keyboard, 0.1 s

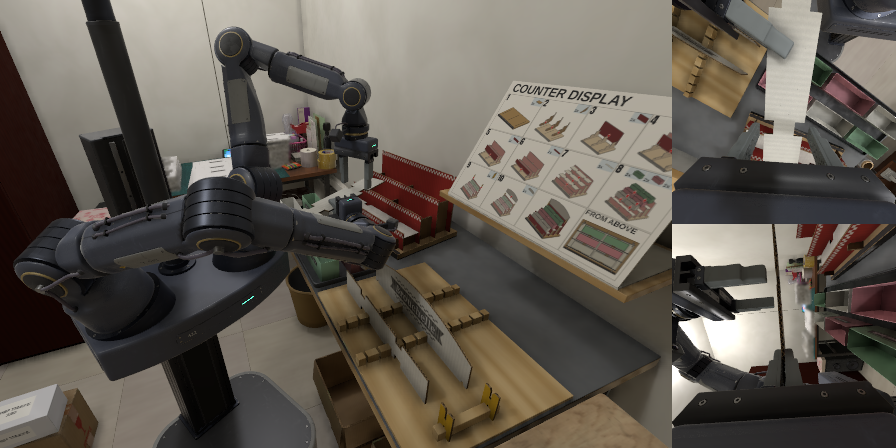R -19 365 783, -37 0 93, 0 100 0, 3. L 42 340 874, 0 100 0, -76 0 65, 68. Base. Camera 585, -2 47 88, 100 4 0

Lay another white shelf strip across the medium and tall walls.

R> x3
